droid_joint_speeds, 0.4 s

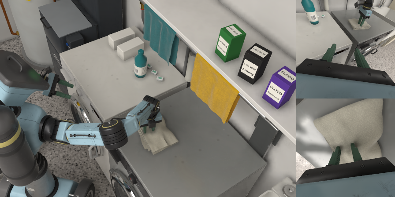R joints 27 130 -50 108 121 -66 -46, 216 -594 28, 1 0 -100, 52 -86 0, 33. L joints 72 6 -60 129 -125 70 31, 270 -170 148, 17 -88 -45, -99 -15 -7, 58. Torso joints 115. Camera -727 -746 1422, 63 11 -77, 21 -98 3

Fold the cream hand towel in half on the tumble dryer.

[0.00, -0.02, -0.01, 0.00, -0.01, 0.02, 0.01, 0.70, 0.00, 0.00, 0.00, 0.00, 0.00, 0.00, 0.00, 0.47, 0.000]
